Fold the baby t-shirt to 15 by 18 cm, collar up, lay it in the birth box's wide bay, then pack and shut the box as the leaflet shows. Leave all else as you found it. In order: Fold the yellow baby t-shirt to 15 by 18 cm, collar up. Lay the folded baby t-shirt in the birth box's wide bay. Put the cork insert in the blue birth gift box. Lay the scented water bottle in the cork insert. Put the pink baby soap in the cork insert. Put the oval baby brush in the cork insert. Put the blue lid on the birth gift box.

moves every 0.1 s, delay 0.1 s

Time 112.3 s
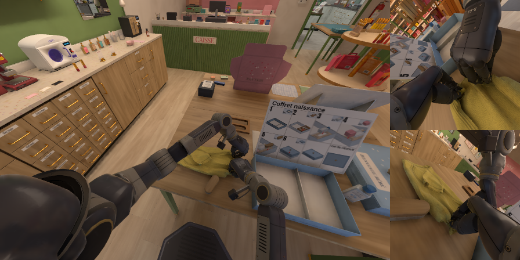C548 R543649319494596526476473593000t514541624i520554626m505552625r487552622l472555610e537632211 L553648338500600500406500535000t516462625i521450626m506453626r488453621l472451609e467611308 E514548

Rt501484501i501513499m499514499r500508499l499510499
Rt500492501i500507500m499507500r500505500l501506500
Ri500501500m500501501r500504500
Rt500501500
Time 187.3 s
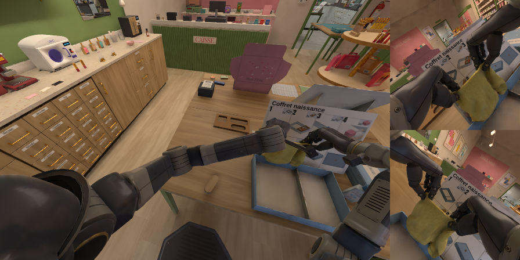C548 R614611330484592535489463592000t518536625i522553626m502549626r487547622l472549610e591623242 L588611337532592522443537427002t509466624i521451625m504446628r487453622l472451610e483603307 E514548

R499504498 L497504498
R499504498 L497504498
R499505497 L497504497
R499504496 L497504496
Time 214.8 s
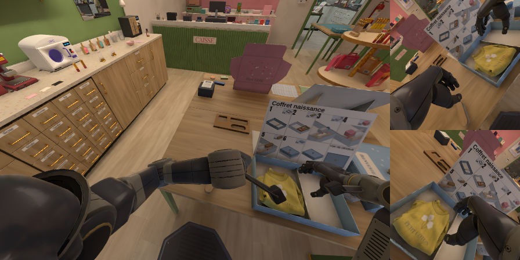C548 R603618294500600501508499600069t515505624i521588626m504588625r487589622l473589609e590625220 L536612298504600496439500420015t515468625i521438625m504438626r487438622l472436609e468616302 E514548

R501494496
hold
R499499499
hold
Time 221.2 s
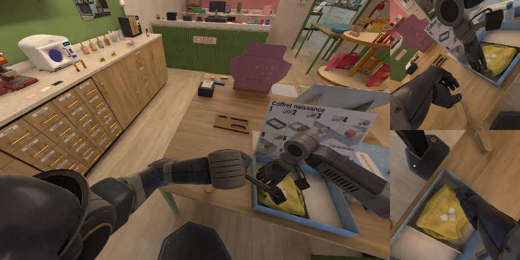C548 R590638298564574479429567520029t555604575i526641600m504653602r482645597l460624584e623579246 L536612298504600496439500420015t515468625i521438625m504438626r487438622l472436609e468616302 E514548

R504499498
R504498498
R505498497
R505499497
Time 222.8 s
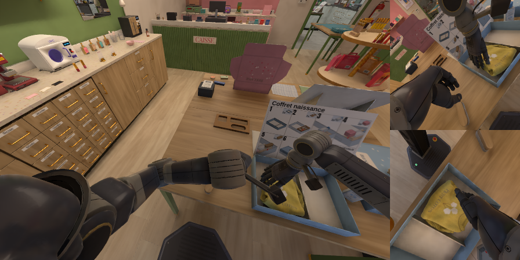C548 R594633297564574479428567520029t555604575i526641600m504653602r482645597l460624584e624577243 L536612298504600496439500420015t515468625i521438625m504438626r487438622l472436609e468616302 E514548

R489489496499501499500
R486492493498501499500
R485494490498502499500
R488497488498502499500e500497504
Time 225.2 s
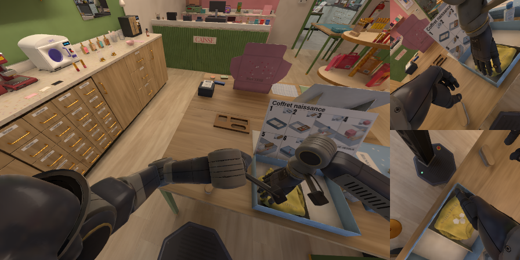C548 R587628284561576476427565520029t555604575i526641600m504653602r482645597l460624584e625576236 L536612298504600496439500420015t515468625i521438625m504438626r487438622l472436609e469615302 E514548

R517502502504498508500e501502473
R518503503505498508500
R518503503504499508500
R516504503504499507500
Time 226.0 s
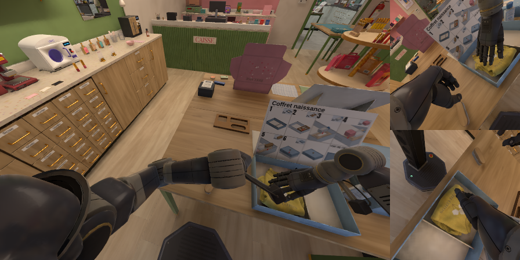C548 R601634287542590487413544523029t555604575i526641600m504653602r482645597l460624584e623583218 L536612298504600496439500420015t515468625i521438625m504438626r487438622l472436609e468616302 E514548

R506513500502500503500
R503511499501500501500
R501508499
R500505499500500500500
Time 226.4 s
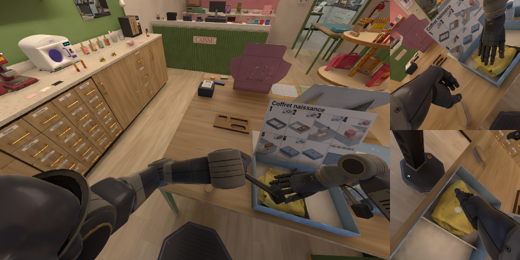C548 R603640287539591489412541524029t555604575i526641600m504653602r482645597l460624584e621586216 L536612298504600496439500420015t515468625i521438625m504438626r487438622l472436609e468616302 E514548

R499502499
hold
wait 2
R499500499
R500501498
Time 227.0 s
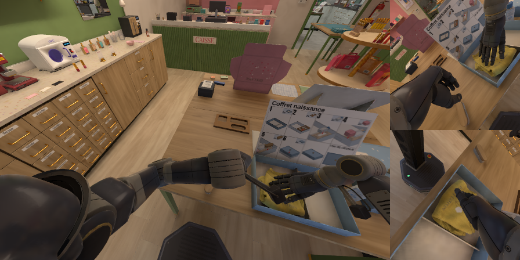C548 R603640287539591489412541524029t555604575i526641600m504653602r482645597l460624584e621587215 L536612298504600496439500420015t515468625i521438625m504438626r487438622l472436609e468616302 E514548

R500503498
R500504499
R499505499
R499506499
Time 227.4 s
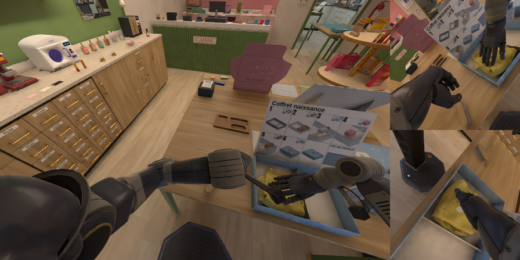C548 R604643287539591489412540524029t555604575i526641600m504654602r482645597l460624584e621588215 L536612298504600496439500420015t515468625i521438625m504438626r487438622l472436609e468616302 E514548

R500505499e500499499
R500504499
R500503498m501499501
R499498499i501503495
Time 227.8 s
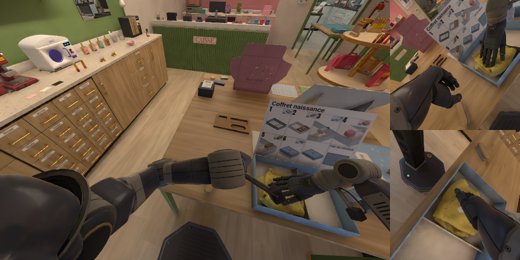C548 R604645287538592490411540524029t555604575i526641600m504655600r482645597l460624584e621588214 L536612298504600496439500420015t515468625i521438625m504438626r487438622l472436609e468616302 E514548

Ri501504495
R499499500500500499500i501504495m501498502
Ri500503497m500498502
Rm500498503
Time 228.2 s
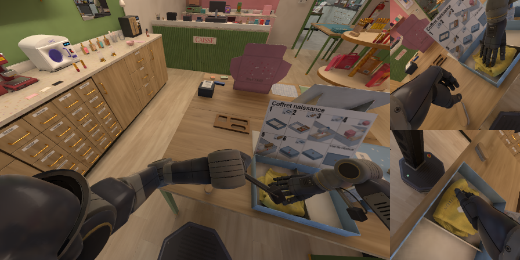C548 R604644287538592490412540524030t555604575i527644597m505654601r482645597l460624584e621588214 L536612298504600496439500420015t515468625i521438625m504438626r487438622l472436609e468616302 E514548

Ri500502498
R499500499i500500499m500498503
R498500499
R496500500i500501499
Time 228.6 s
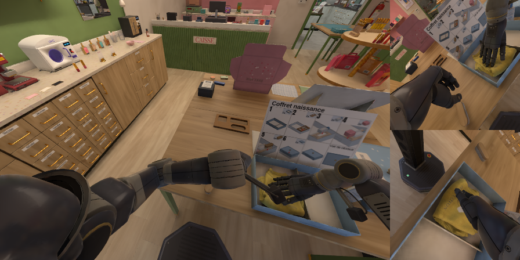C548 R604644287538592490412540524030t555604575i527643598m504654602r482645597l460624584e621588214 L536612298504600496439500420015t515468625i521438625m504438626r487438622l472436609e468616302 E514548

R494500501i500501498
R493500501m500498501
R492500501i500501499m500499500
R492500501i501500500m500500498
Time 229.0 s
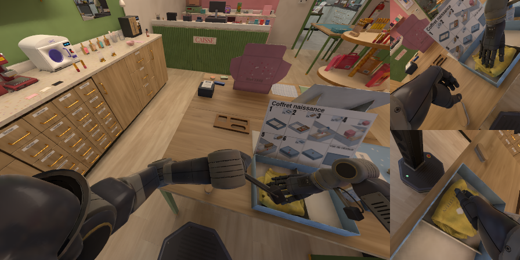C548 R601644288538592490412540525029t555604575i527644596m504651605r482645597l460624584e621589215 L536612298504600496439500420015t515468625i521438625m504438626r487438622l472436609e468616302 E514548

R492500501i500499501m500502498
R492500501499500498500i500499501m500502498
R492500501m500503497
R492500501
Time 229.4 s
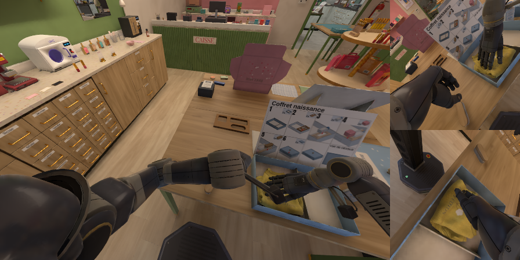C548 R599644288539591489412541524029t555604575i527644597m504651604r482645597l460624584e621589217 L536612298504600496439500420015t515468625i521438625m504438626r487438622l472436609e468616302 E514548

R491500501m500503497
R492500501
R493500501m500502498
R493500501m500502498
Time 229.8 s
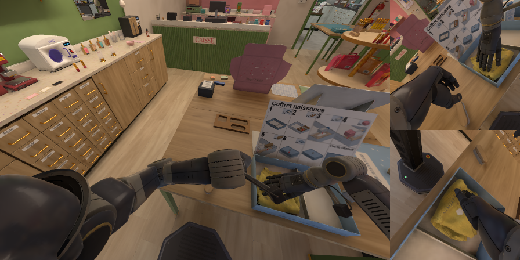C548 R596644289539591489412541524030t555604575i527644597m504653602r482645597l460624584e621589218 L536612298504600496439500420015t515468625i521438625m504438626r487438622l472436609e468616302 E514548

R494500501
R495500501
hold
hold
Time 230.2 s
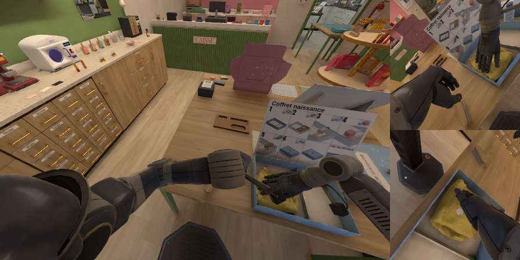C548 R595644289539591489412541524030t555604575i527644597m504653602r482645597l460624584e621590219 L536612298504600496439500420015t515468625i521438625m504438626r487438622l472436609e468616302 E514548

hold
R498496499
R498493498
R499490498
R501487499
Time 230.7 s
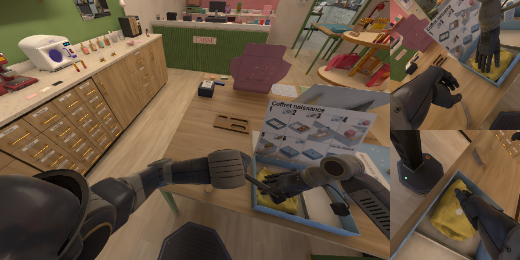C548 R595642289539591489412541524030t555604575i527644597m504654601r482645597l460624584e621589219 L536612298504600496439500420015t515468625i521438625m504438626r487438622l472436609e468616302 E514548

R503485499m500499501
R504485498
R506486498
R508487498
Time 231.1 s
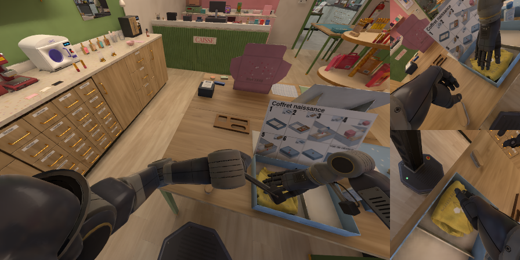C548 R596636289540591489412541524030t555604575i527644597m504654601r482645597l460624584e622586219 L536612298504600496439500420015t515468625i521438625m504438626r487438622l472436609e468616302 E514548

R510489499
R511491499
R511494498
R511496497
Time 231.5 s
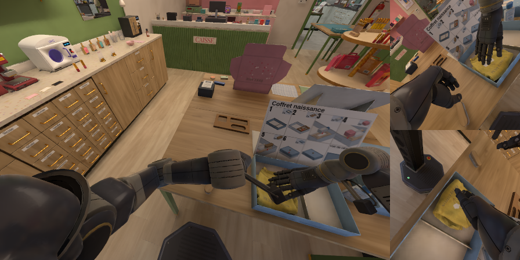C548 R601632288540591489412541524030t555604575i527644597m504654601r482645597l460624584e623584218 L536612298504600496439500420015t515468625i521438625m504438626r487438622l472436609e468616302 E514548

R508497498
R506498498
hold
hold
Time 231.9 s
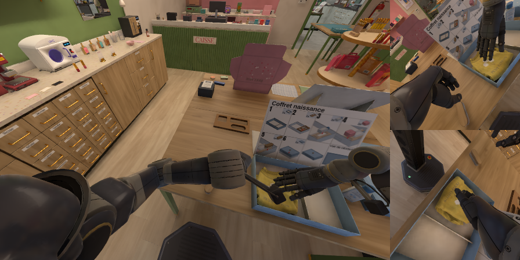C548 R605631288540591489412541524030t555604575i527644597m504654601r482645597l460624584e623583216 L536612298504600496439500420015t515468625i521438625m504438626r487438622l472436609e468616302 E514548

hold
R497501498
R496502497501500500500
R494505496e499501496
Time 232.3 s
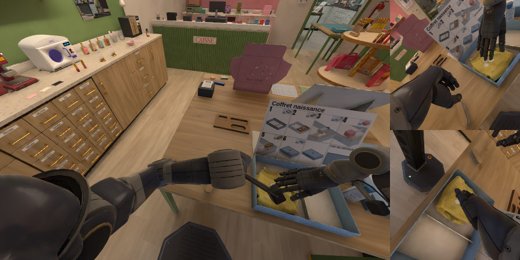C548 R605631287540591489412541524030t555604575i527644597m504654601r482645597l460624584e622584216 L536612298504600496439500420015t515468625i521438625m504438626r487438622l472436609e468616302 E514548

R493508495
R495509495
R496509495
R496508496500499500500
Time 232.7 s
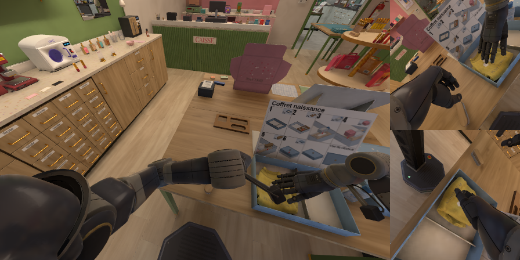C548 R603635285540591490412541524030t555604575i527644597m504654601r482645597l460624584e622585214 L536612298504600496439500420015t515468625i521438625m504438626r487438622l472436609e468616302 E514548

R495507497
R496506498
R498504498
R499502499
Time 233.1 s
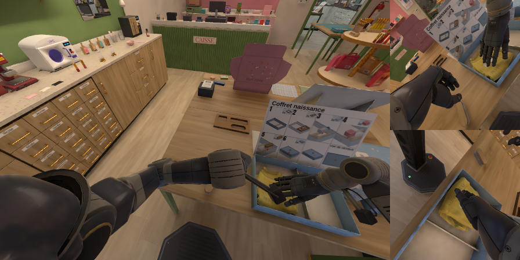C548 R602638285540591490412541524030t555604575i527644597m504654601r482645597l460624584e621587213 L536612298504600496439500420015t515468625i521438625m504438626r487438622l472436609e468616302 E514548

R499500499
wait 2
R499500499
R499501500
R499502500
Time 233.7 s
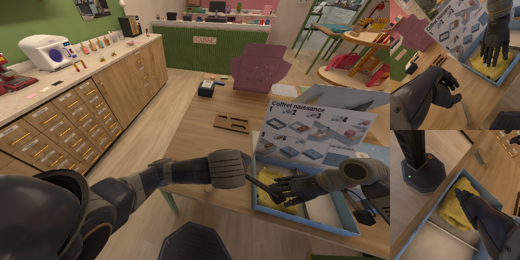C548 R602639284540591490412541524030t555604575i527644597m504654601r482645597l460624584e621587213 L536612298504600496439500420015t515468625i521438625m504438626r487438622l472436609e468616302 E514548

R500504499
R500505498
R499505499
R499505500500501500500
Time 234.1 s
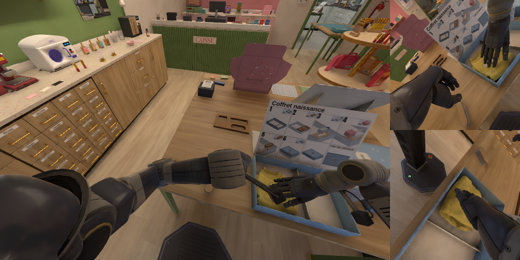C548 R602641284540591490412541524030t555604575i527644597m504654601r482645597l460624584e620588212 L536612298504600496439500420015t515468625i521438625m504438626r487438622l472436609e468616302 E514548

R499505499
R499505499
R499505499
R499504499m500499501
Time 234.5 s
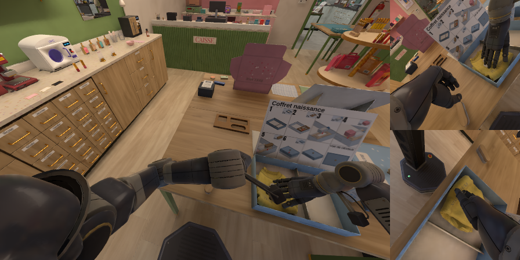C548 R602644284539591489412541524030t555604575i527644597m504654601r482645597l460624584e620589212 L536612298504600496439500420015t515468625i521438625m504438626r487438622l472436609e468616302 E514548

R500504499500500500500
R499498500
R499497500m500498503
hold
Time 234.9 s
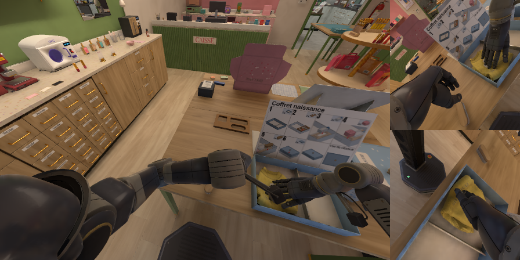C548 R602644284538592490412540525030t555604575i527644597m505654601r482645597l460624584e619590212 L536612298504600496439500420015t515468625i521438625m504438626r487438622l472436609e468616302 E514548

hold
hold
Rm499498502
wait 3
R498500499
R497501500
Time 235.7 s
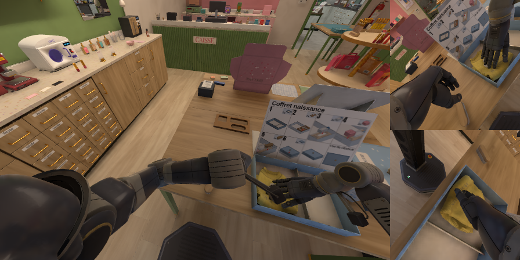C548 R602644284539592490412540524030t555604575i527644597m504654602r482645597l460624584e619590212 L536612298504600496439500420015t515468625i521438625m504438626r487438622l472436609e468616302 E514548

R496500500
R494500501
R494500501
R494501501
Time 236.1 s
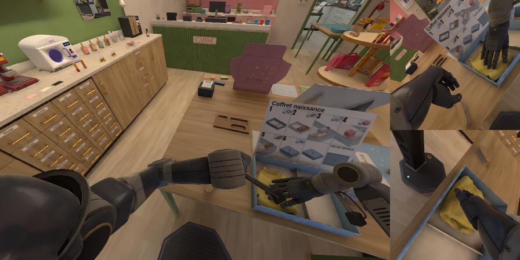C548 R600644285538592490412540525029t555604575i527643597m504652604r482645597l460624584e619590213 L536612298504600496439500420015t515468625i521438625m504438626r487438622l472436609e468616302 E514548

R493501501m500501499
R493500501
R493500501m500502498
R494500501499500498500m500503497
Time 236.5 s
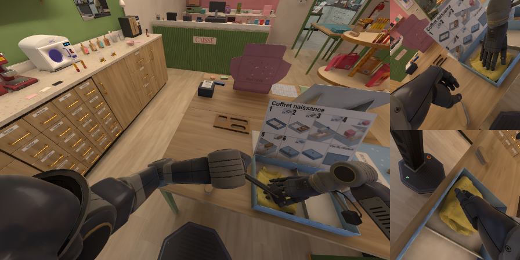C548 R598644285538592490412540525029t555604575i527643597m504651604r482645597l460624584e619591214 L536612298504600496439500420015t515468625i521438625m504438626r487438622l472436609e468616302 E514548

R494501501
R495500500m500503497
R495500500
R496500500
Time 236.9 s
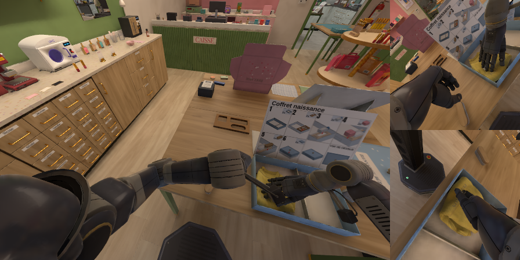C548 R597644286539592489412540525030t555604575i527643597m504654602r482645597l460624584e619591215 L536612298504600496439500420015t515468625i521438625m504438626r487438622l472436609e468616302 E514548

Rm500502497
Rm500502497
Rm500501498
Rm500499500
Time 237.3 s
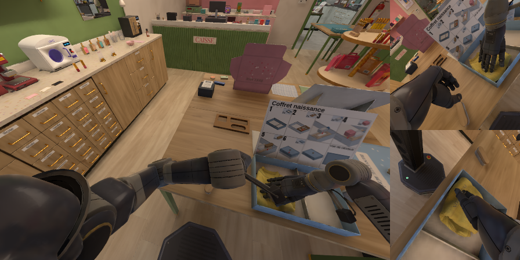C548 R596644286539591489412541524031t555604575i527643597m504655600r482645597l460624584e620591215 L536612298504600496439500420015t515468625i521438625m504438626r487438622l472436609e468616302 E514548

Rm500499501
Rm500499501
Rm500499502
R499499499500500500500
R499496500m500498502
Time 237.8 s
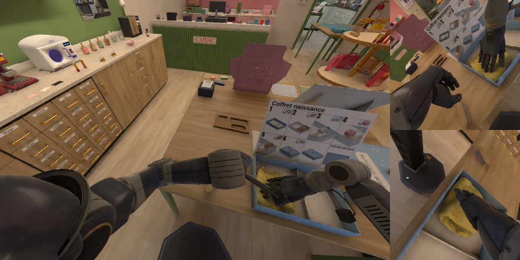C548 R596644286539591489412541524030t555604575i527643597m504655600r482645597l460624584e620591215 L536612298504600496439500420015t515468625i521438625m504438626r487438622l472436609e468616302 E514548

R498491500500500499500
R499484500m500499501
R502478500
R507476499
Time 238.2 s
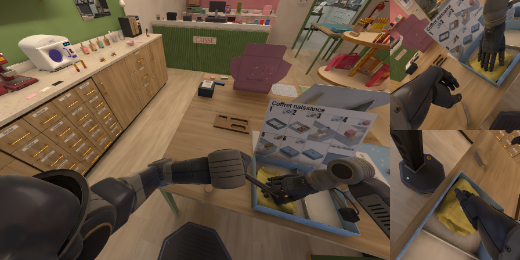C548 R597639286539591489412541524029t555604575i527643597m504653602r482645597l460624584e621588216 L536612298504600496439500420015t515468625i521438625m504438626r487438622l472436609e468616302 E514548

R513476498
R517480496
R519486495m500501500
R520490494501501501500
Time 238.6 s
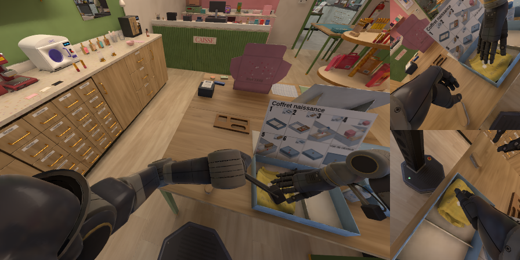C548 R603630285539591489412541524030t555604575i527643597m504653602r482645597l460624584e622584214 L536612298504600496439500420015t515468625i521438625m504438626r487438622l472436609e468616302 E514548

R520492492501502502500e500493489
R521492491501503503500m500500499
R523492492501504503500m500501498
R525494493501505504500m500500499
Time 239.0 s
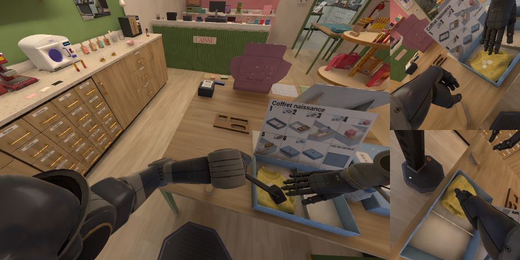C548 R612626282535593489411537528030t555604575i527643597m504653602r482645597l460624584e621582209 L536612298504600496439500420015t515468625i521438625m504438626r487438622l472436609e469615302 E514548

R527496494501506504500
R526497494502506504500m500499501
R524498493502506504500e498498494
R519498493502505504500
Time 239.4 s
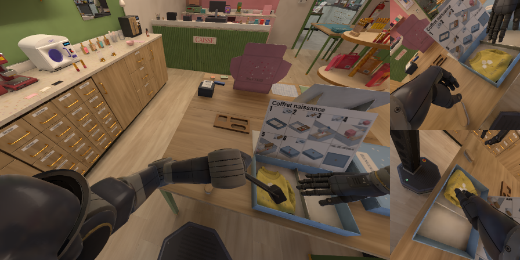C548 R624624279528595489412530537030t555604575i527643597m504653601r482645597l460624584e620582205 L536612298504600496439500420015t515468625i521438625m504438626r487438622l472436609e468615302 E514548

R514498495501503503500
R508499497501502501500
hold
R499499499
